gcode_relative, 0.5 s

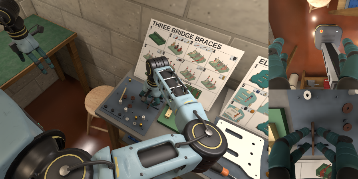R 496 -208 902, 0 0 -100, 1 100 0, 13, tips 19 -15 131, 19 15 131, -19 15 131, -19 -15 131. L 318 250 1047, 0 0 -100, 0 -100 0, 112, tips 19 66 131, 19 -66 131, -19 -66 131, -19 66 131. Base. Camera 93 -344 1553, 51 29 -81, 52 -86 2

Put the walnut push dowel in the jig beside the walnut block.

T1 G91 G1 X-0.1 Y-0.3 Z-22.5
